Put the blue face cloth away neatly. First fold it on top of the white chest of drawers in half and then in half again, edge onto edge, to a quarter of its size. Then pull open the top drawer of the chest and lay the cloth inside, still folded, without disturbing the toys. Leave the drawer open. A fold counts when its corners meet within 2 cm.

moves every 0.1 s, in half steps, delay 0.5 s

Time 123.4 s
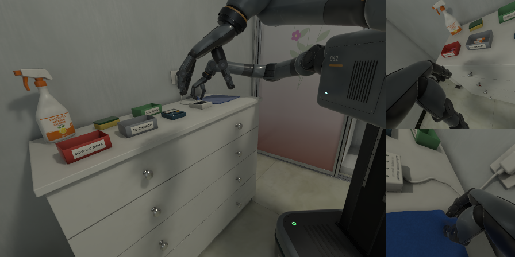C521 R501556540500600500400500503013t517535621i525563623m506566624r486564621e606524509 L503517363500600500600500497096t517513622i529394623m506393625r482393621e564495282

R513478490500528500500i500498500m500498500r500498500e532480507
R514484487500534500500i500497500
R514484487500536500500t500503500m500498500
R516484488500538500500i500497499r500499500
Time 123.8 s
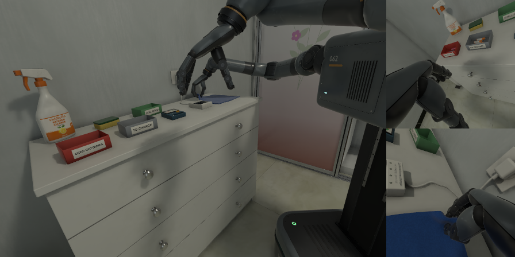C521 R503548537500600500400500504006t518539621i525560623m506563624r486560621e609521510 L503517363500600500600500497096t517513622i529394623m506393625r482393621e564495282

R516486486500538500500t501504499i500497499m500498499r500498500
R516488486500536500500t501505498i500496499m500498499
R517488485500536500500r500498500
R518490483500538500500t501504499m500498500
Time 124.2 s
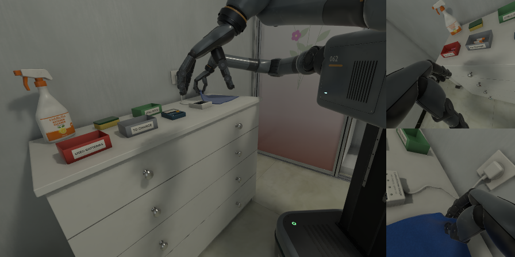C521 R505545535500600500403500524004t517539621i525559623m506561624r486558621e615517511 L503517363500600500600500497096t517513622i529394623m506393625r482393621e564495282

R518494483500538500500
R520494482500536500500
R522498481499536498500t501505499i500496499r500499500
R522500481499538498500
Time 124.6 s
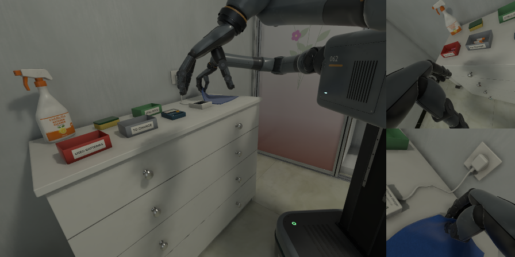C521 R509541532500600500416500554002t517540621i525558624m506559623r487556621e619516512 L503517363500600500600500497096t517513622i529394623m506393625r482393621e564495282

R524502480500538500500i500495499m500498499e498486501
R524504480500536500500t502506498r500499500
R524506480499536498500m500497499
R523508478499538498500
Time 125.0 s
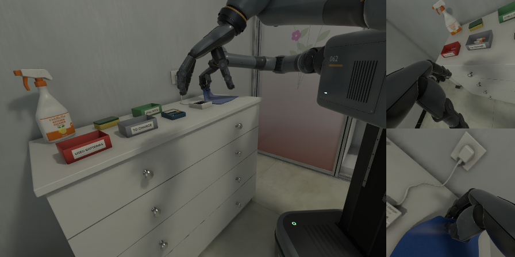C521 R514540527500600500434500575002t516540622i525558624m506559624r487555621e620515512 L503517363500600500600500497096t517513622i529394623m506393625r482393621e564495282

R525510477502538499500
R526512475502536499500e489488501
R526514475499536498500e493470499
R527514477499536498500e493458499
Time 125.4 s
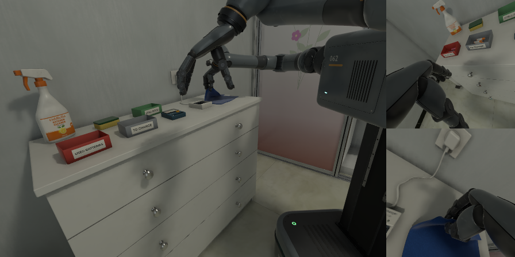C521 R518541524499600500455500589001t516540622i524558624m506559624r487554621e619513512 L503517363500600500600500497096t517513622i529394623m506393625r482393621e564495282

R524512480500534500500i500495498e495456498
R516508486500522500500e495474498
hold
R500500500
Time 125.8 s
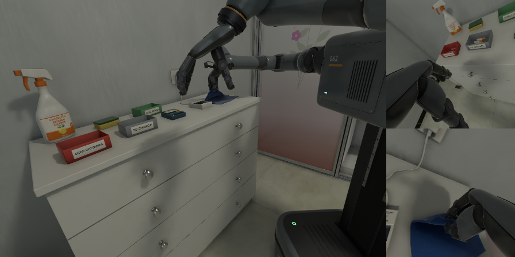C521 R524544518500600500483499598001t516540622i524557624m506558624r487554621e617510512 L503517363500600500600500497096t517513622i529394623m506393625r482393621e564495282

hold
hold
hold
R502506495500494500500e506490499
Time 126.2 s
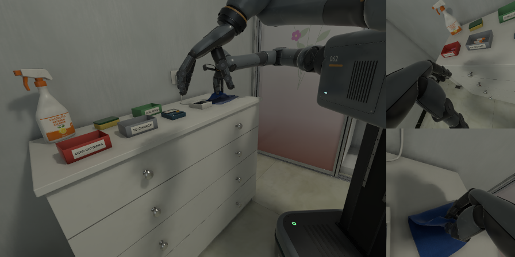C521 R528546515500600501503499600001t516540622i524557624m506558624r487554621e616504512 L503517363500600500600500497096t517513622i529394623m506393625r482393621e564495282

R503514488500488500500e513478499
R504518485500486500500e514472498
R504516485498486501500e512474497
R504516485498486501500e512480497
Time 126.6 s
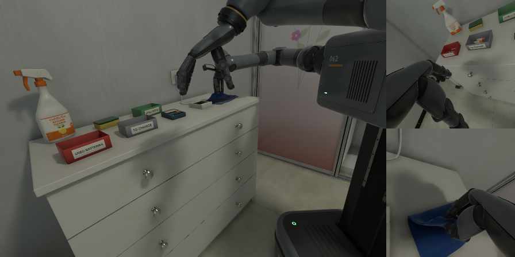C521 R528546515500600500503500600001t516540622i524557624m506558624r487554621e616504512 L503517363500600500600500497096t517513622i529394623m506393625r482393621e564495282

R502516486500488500500e511490499
R500510491500492500500e504498500
hold
hold
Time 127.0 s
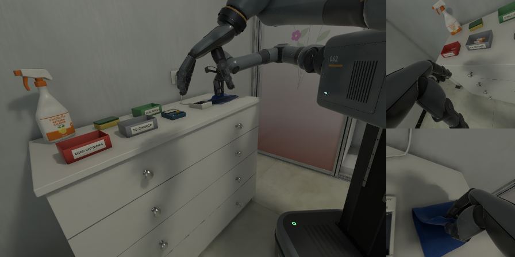C521 R528549512500600500493500600001t516540622i524557624m506558624r487554621e619499511 L503517363500600500600500497096t517513622i529394623m506393625r482393621e564495282

hold
R508500494
R513500490
R510498493
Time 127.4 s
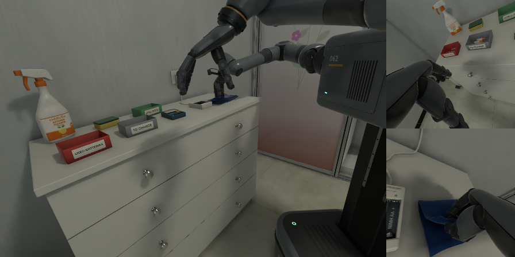C521 R529551510500600500487500599001t516540622i524557624m506558624r487554621e620497511 L503517363500600500600500497096t517513622i529394623m506393625r482393621e564495282

hold
hold
hold
hold
R504500498t502510497i499493498m500497499
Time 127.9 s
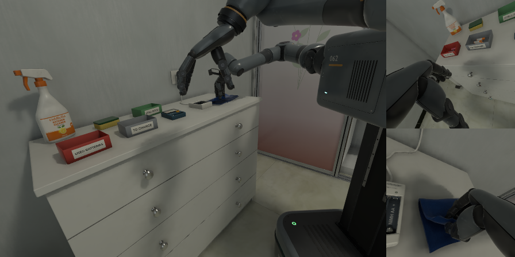C521 R530552509500600500487500599001t516540622i524557624m506558624r487554621e622499511 L503517363500600500600500497096t517513622i529394623m506393625r482393621e564495282

Rt503514495i499491497m500496499
Rt502505498i500498499m500502500r499506501
R501500497t501487501i501512501m500513501r499512501
Rt501474502i502521501m500517501r498523500
Rt501472502i502522501m500515501
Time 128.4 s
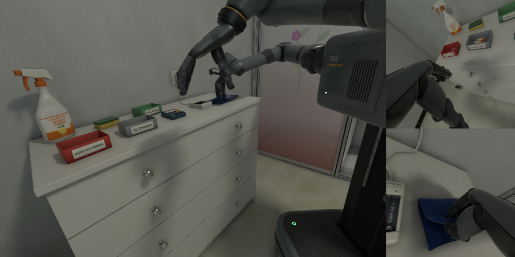C521 R531551508500600500487500599001t516540622i524557624m506558624r487554621e622499511 L503517363500600500600500497096t517513622i529394623m506393625r482393621e564495282

Rt500481501i501514500m500512500
Rt500493500i500505500r499507499
hold
Rr500502500
